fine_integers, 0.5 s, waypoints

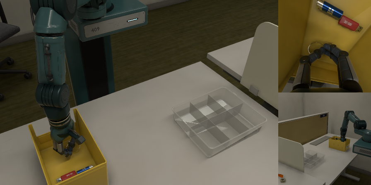R 447 -283 33, 0 0 -100, 41 -91 0, 0, tips 0 -6 121, 10 4 122, -10 4 122. Camera 1018 -356 707, -67 38 -64, 50 87 -1
44713,-28289,3264,-30716,-6544,-72,0,0,-566,12095,967,406,12229,-967,383,12224

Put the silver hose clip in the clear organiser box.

44980,-26789,15130,-30551,-7144,-13,0,0,259,11689,967,-193,11927,-967,-206,11923
